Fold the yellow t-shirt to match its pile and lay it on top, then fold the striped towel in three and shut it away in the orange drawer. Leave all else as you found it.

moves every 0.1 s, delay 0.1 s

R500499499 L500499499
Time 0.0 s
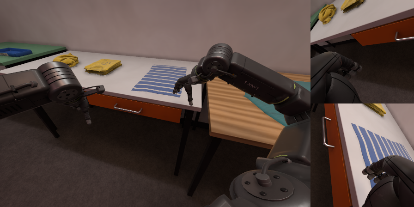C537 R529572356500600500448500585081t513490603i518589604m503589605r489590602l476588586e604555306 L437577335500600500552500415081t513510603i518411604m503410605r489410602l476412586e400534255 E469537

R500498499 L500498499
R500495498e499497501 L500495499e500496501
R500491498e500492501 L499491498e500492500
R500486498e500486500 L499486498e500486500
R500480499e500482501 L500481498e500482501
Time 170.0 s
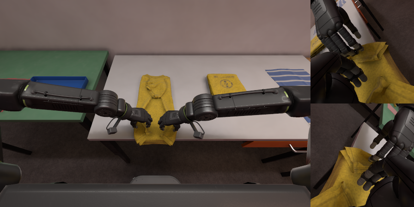C555 R515627305500600500402500518035t513515604i518563605m503563605r489563602l477565592e607559291 L486627308500600500401500484035t512484604i518437605m503437605r490436602l476435592e396555292 E500554

R498522498 L502523500
R498522498 L502523500
R498521498 L502521500
R499515498 L502514500
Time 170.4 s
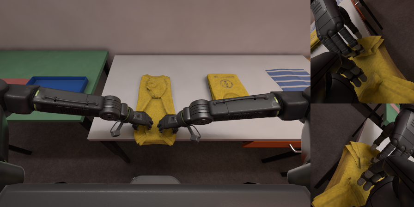C555 R514634304500600500402500518035t513515604i518563605m503563605r489563602l477565592e606564292 L486635308500600500401500484035t512484604i518437605m503437605r490436602l476435592e398560293 E500554

hold
hold
hold
hold
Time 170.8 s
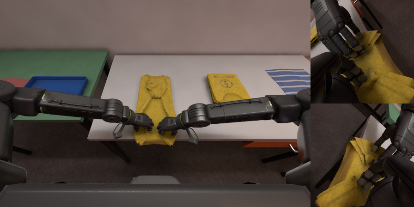C555 R514637304500600500402500518035t513515604i518563605m503563605r489563602l477565592e605566292 L487638308500600500401500484035t512484604i518437605m503437605r490436602l476435592e398562293 E500554

hold
R499500500
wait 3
Rt500503500i500497500m500497500r500497500l500499500 Lt500497500i500502500m500502500r500503500l500504500
Rt500505500i500495500m500495500r500495500l500496500 Lt500495500i500504500m500505500r500505500l500506500
Ri500495500m500495500r500495500 Li500504500r500505500
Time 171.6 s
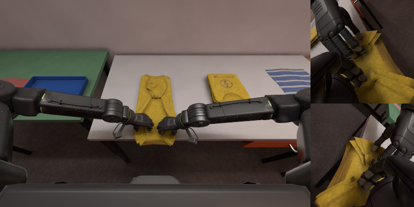C555 R514637304500600500402500518033t513517604i518562605m503562605r489562602l477565592e605566292 L487638308500600500401500484033t512483604i518438605m503438605r490438602l476437592e398562293 E500554

Rt500504500i500495500m500495500r500495500l500496500 Lt500496500i500504500m500505500r500505500l500505500
Rt500504500i500495500m500495500r500495500l500496500 Lt500496500i500504500m500505500r500505500l500505500
Rt500504500i500495500m500495500r500495500l500496500 Lt500496500i500504500m500505500r500505500l501505500
Rt500504500i500495500m500495500r500495500l500495500 Lt500496500i500504500m500505500r500505500l501505500
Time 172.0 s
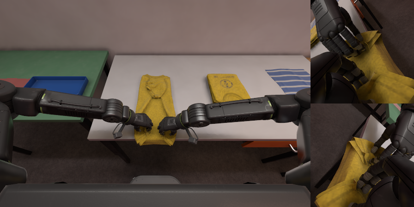C555 R514637304500600500402500518021t513522605i518555605m503555605r489555602l477559592e605566292 L487638308500600500401500484022t513478604i518443605m503444605r490444602l476444592e398562293 E500554

Rt500504500i500494500m500495500r500495500l500495500 Lt500496500i500504500m500505500r500505500l500505500
Rt500504500i500494500m500494500r500495500l500495500 Lt500496500i500504500m500505500r500505500l500504500
Rt499505500i500494500m500494500r500494500l500494500 Lt500495500i500504500m500505500r500505500l500505500
Rt499505500i500494500m500494500r500494500l500494500 Lt500495500i500504500m500505500r500505500l500505500
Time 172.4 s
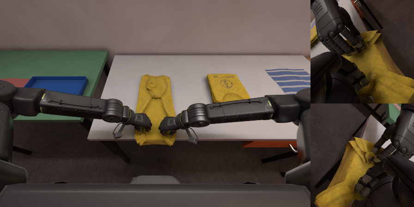C555 R514637304500600500402500518010t513526605i518549606m503549606r489549602l477553592e605566292 L487638308500600500401500484013t513474605i518447605m503450605r490450602l477449592e398562293 E500554

Rt500505500i500494500m500494500r500494500l500494500 Lt500495500i500505500m500505500r500505500l500505500
Rt500505500i500493499m500494500r500494500l500494500 Lt500495500i500505500m500505500r500505500l500505500
Rt500506500i500493498m500494499r500494500l500494500 Lt500495500i500505500m500505500r500505500l500505500
Rt500506499m500495499l500494500 Lt500494500i500505500m500506500r500505500l500505500
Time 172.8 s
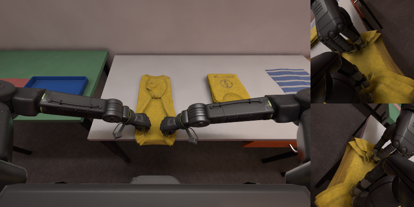C555 R514637304500600500402500518000t513531605i518542605m503542606r489542603l477546592e605566292 L487638308500600500401500484003t513469605i518453605m503455606r489456602l477455592e398562293 E500554

Rt500507499l500495499 Lt500493500i500506500m500506500r500505500l500504500
Rt500508499 Lt500492499i500506499m500506499
Lt500495498i500507498
Rt500509498i499497499 Lt501481494i499509497m501507496
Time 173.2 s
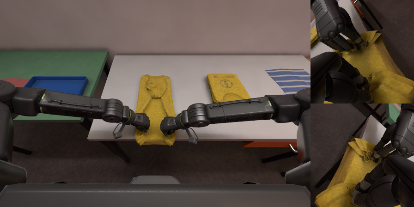C555 R514637304500600500402500518000t512533606i518540605m503541607r489539603l476540591e605566292 L487638308500600500401500484000t513469606i518455606m503458607r489462602l476460592e398562293 E500554

R500499499t503525488i498487493m501491495 L499499499t504464483i498518492m502512493
R500494498t506539475i496478488m502486492 L499494498t507451468i497525486m502516490
R500489497t508544466i496474484m503484490 L499489496t508450465i497527484m503517489
R501487496t510540469 L500487495
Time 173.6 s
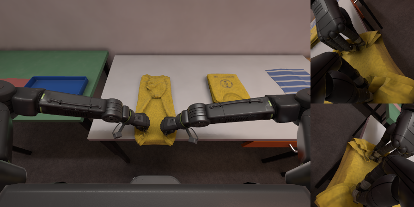C555 R514636304500600500402500518000t510542603i518538604m502541607r489539603l476540591e606565291 L487637308500600500401500484000t513466606i517456606m503459607r489462602l476460592e397561293 E500554

R500489494t509533473i496477485 L500489494
R500493493i496479486 L500493492
R500497493 L499497491m503516490
R500499492t508530475 L499499490
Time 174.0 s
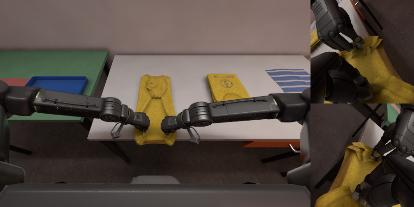C555 R514633303500600500402500518000t511547600i517535603m503540606r489539603l476540591e607564291 L486633306500600500401500484000t513465606i518455606m502459607r489462602l476460592e396560292 E500554

R500501491t502490504i500506502m501502499r500503500l500504500 L498500489
R500501489t502489505 L499501487
R500501488 L499501485
R500502488t506527481i498482490m501490493e500502499 L498502484e498503497
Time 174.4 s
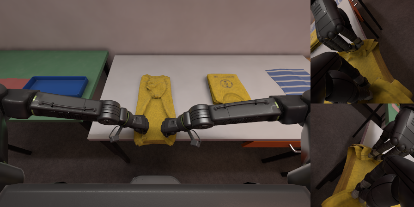C555 R514633300500600500402500518000t511546601i518539604m503542606r489541602l476543591e607565290 L486634302500600500401500484000t513465606i518455606m503459607r489462602l476460592e395561290 E500554

R500503488t506525483i498483491 L498503484
Rt506523484m501490494 L498503489
Rt506525481i498483490m500489493
R500500498t507529475i496477485m501484492r500496500l500498501 L500500498500500501500
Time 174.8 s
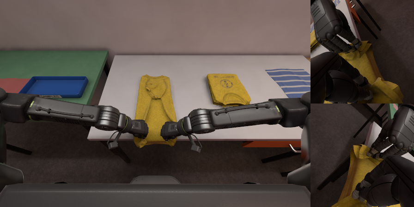C555 R514634296500600500402500518000t511548600i517537604m503541605r489542603l476544591e608566289 L485635298500600501401500484000t513465606i518455606m503459607r489462602l476460592e394562289 E500554

Rl501496500
Rt508527477l501496500
Rt508526478i496480487
hold
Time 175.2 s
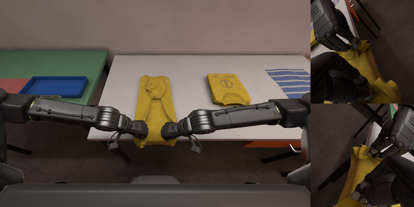C555 R514634296500600500402500518000t511551598i518536603m503540605r489538603l477540592e607566289 L485635298499600500401499484000t513465606i518455606m503459607r489462602l476460592e394562289 E500554

hold
Ri496479486
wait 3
Lt507454467i497527484m502515490r500499500
Lt504467481i498517491m501506494r499493501l499494501
Lt501494495i499498498m500488500r499482502l498486501
Lt499515499i499486499m501484499r499478501l500481500
Lt499520499i499485499m502485499r500485499l501483499
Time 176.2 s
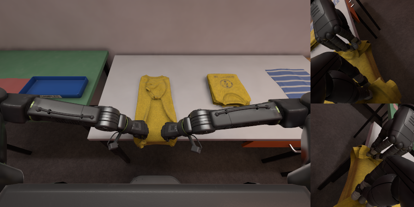C555 R514634296500600500402500518000t511551598i518535603m503540605r489538603l477540592e607566289 L485635298499600500401499484000t513464604i518452606m502453606r488451604l475451593e394562289 E500554

Lt500522500i500486499m501488499r501493498l502490499
Lt500509500i500495500m500494500r501497499l501495499
Lm500498500
Lt500498501i500502501l500499500
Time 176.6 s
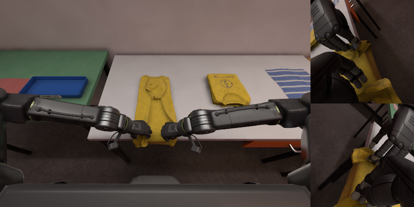C555 R514634296500600500402500518000t511551598i517535603m503540605r489538603l477540592e607566289 L485635298499600500401499484033t513484604i517438605m503439605r489439602l477438591e394562289 E500554

hold
hold
hold
hold
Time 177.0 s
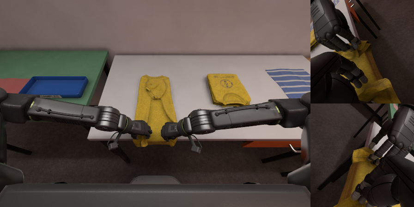C555 R514634296500600500402500518000t511551598i517535603m503540605r489538603l477540592e607566289 L485635298499600500401499484030t513482605i517440606m504439605r489439602l477437592e394562289 E500554

hold
hold
R500494500 L500491499
R501489501 L499483499
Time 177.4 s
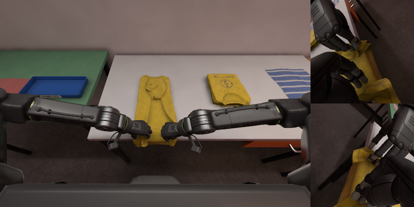C555 R514634296500600500402500518000t511551598i517535603m503540605r489538603l477540592e608566289 L485635298499600500401499484030t513482605i517440606m504439605r489439602l477437592e394562289 E500554

R501486502 L498477500
R501486502 L498477500
R500488502 L498479502
R500491503t501486506i500507503m500502500r500504500l500504500 L498482503500499500500
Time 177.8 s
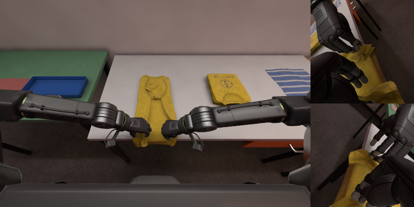C555 R515630297500600500402500518000t511551598i517535603m503540605r489538603l477540592e608563289 L485627298499600501401499484030t513482605i517440606m504439605r489439602l477437592e392557289 E500554

R500494503 L497485505500496500500
R501497503i500505502 L496487506500491500500
R501498502t503506497i499492496m501496497 L495488509500488500500
R500499502t503509496i498490496m501495497 L494489512500487500500
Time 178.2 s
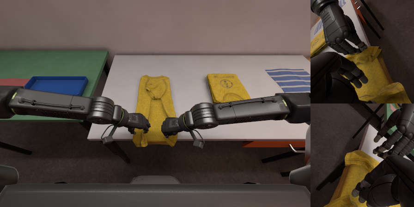C555 R515628299500600500402500518000t511547600i518541605m503541606r489541603l477543592e608561290 L484622300499600500403499477030t513482605i517440606m504439605r489439602l477437592e390555287 E500554

R500498502t504514492i498488494m501494496 L492490517500487500500
R500498503t505518489i498486493m501492495 L491491520500487500500
R500498503t505511494i500490495m501494496 L491491524500487500500
R500499503t505509495i499492496 L490491527501487500500
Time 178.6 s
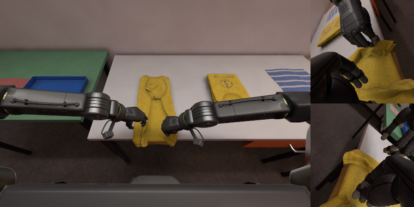C555 R515627300500600500402500518000t510550599i517537604m502541605r489542603l477544592e608561290 L481618307499600500407500462030t513482605i517440606m504439605r489439602l477437592e389554285 E500554

R500499502t504500500i499497498m502497498 L489491532501487500500e498492499
R500499502t505509495i499492496m502495497 L488492534501487500500
R500499502t505514491i498490494m502493496 L487492538500487500500
R500499503t506520486i499485492m502491495 L486492540500487500500
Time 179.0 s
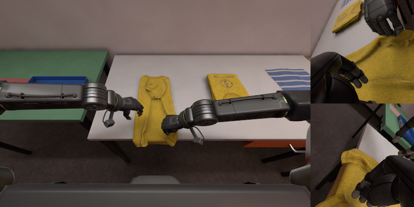C555 R515627301500600500402500518000t510550599i516537603m503541605r489542603l477544592e608560290 L477615318500600500415500448030t513482605i517440606m504439605r489439602l477437592e388551284 E500554

R500499503t507520485i499485492 L485493544501487500500
R500499503i499486492 L485494547501487500500
R500499503t506512493i499490495m502494497 L484494550501487500500e508496509
R500499503t505508496i499492496 L483495553501487500500e511495512
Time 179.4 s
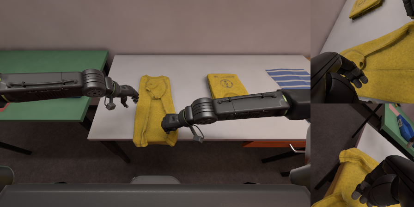C555 R515627302500600500402500518000t510553597i517536603m502540604r489542603l477544592e608560290 L472613334500600500424500435030t513482605i517440606m504439605r489439602l477437592e390550286 E500554

R500499503t506512492i499490494m502494496 L482495555501487500500e512496513
R500500503t504503498i499494497m502497498 L481496558501487500500e516497516
R500500502t505510494i499491495m502495497e498498502 L480497560501487501500
R501500502t507519485i499485491m502491495e498496502 L480498559501488501500
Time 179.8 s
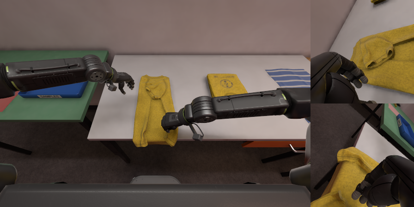C555 R515626304500600500402500518000t511552598i517536603m503540604r489542603l477544592e608559291 L465612354500600500435500424030t513482605i517440606m504439605r489439602l477437592e395548291 E500554

Rt508524480i498481488m502489493e500495501 L486498542501492501500
Ri498482489 Le508505507
Rt508522482i498484490m502490494 L498499505502498500500
Rt507518486i498485491m502493497
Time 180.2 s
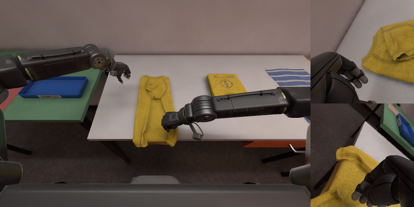C555 R515627304500600500402500518000t511555596i517535603m503537602r489542603l477544592e607558291 L460612368499600500442499418030t513482605i517440606m504439605r489439602l477437592e399549294 E500554

Rt507516487i498486491
Rt506513491i498488493m501496498
Rt505509495i499491495m501498499
Rt504497500i500503501m500510503
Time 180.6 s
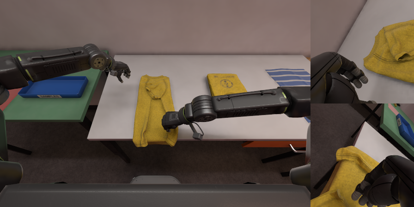C555 R515626304500600500402500518000t511555596i517536603m504536602r489542603l477544592e607558291 L460611368500600501443500418030t513482605i517440606m504439605r489439602l477437592e398549294 E500554

Rt507509488i499509502
Ri499509502
hold
Ri500509501
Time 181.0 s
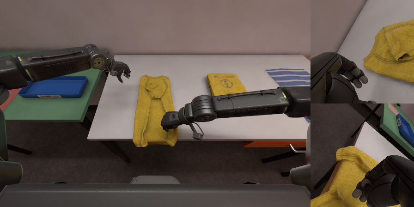C555 R515626304500600500402500518000t512557591i517539603m503542604r489542603l477544592e607558291 L460611368500600501443501418030t513482605i517440606m504439605r489439602l477437592e399549294 E500554

Ri500509501
hold
Ri500513503
Ri500514503
Rt506505494i500514504
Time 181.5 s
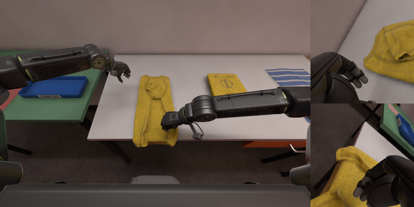C555 R515626304500600500402500518000t512559590i517540601m503543604r489542603l477544592e607558291 L460611368500600501443501418030t513482605i517440606m504439605r489439602l477437592e398549294 E500554

Ri500516504
Ri500517505
hold
Ri500517505
Ri500508504m501509501r501509500l500508500
Ri500516504m501510500l499513501
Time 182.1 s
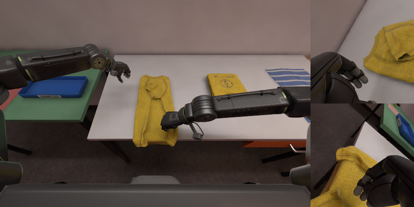C555 R515626304500600500402500518000t512560589i518542601m503545604r489543603l477545592e607558291 L460611368500600501443501418030t513482605i517440606m504439605r489439602l477437592e398549294 E500554

Ri499517504m501511500r501510500l498518502
Rm501513502r501512500l501516501
Ri499517504m500514502r500513500l503512500
Ri499517504m500515502r500513500l502510499
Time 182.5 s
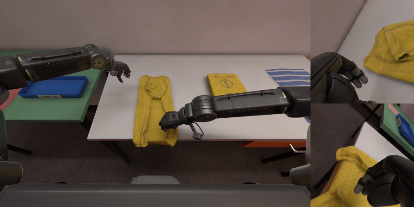C555 R515626304500600500402500518000t512562587i518547603m504559605r490558603l477565593e607558291 L460611368500600501443501418030t513482605i517440606m504439605r489439602l477437592e398549294 E500554

Ri499517503m500514500r499514500l500508499
Ri499516502r499511500l499507499
Ri499515501
Ri499516501
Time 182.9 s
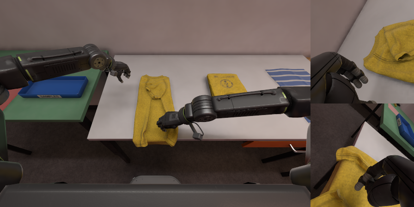C555 R515626304500600500402500518000t512563586i518554605m503573605r489572603l477575592e607558291 L460611368500600501443501418030t513482605i517440606m504439605r489439602l477437592e398549294 E500554

Ri499516501
Ri499513500
hold
hold
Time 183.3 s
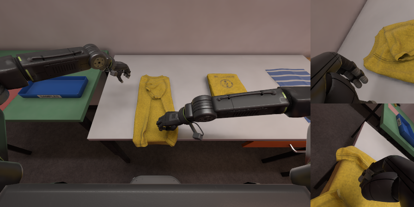C555 R515626304500600500402500518000t518563585i518572606m503573605r489573603l477575592e607558291 L460611368500600501443501418030t513482605i517440606m504439605r489439602l477437592e398549294 E500554

Rt505498502i500501500
Rt499483514
Rt498472518
Rt500473515
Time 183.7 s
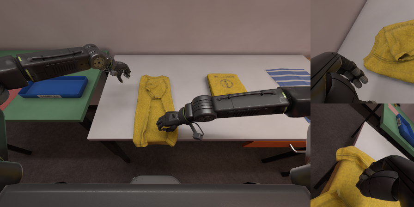C555 R515626304500600500402500518011t519550596i518573606m503573605r489573603l477575592e607558291 L460611368500600501443501418030t513482605i517440606m504439605r489439602l477437592e398549294 E500554

Rt499475509
Rt497478504
Rt496478502
Rt494478500
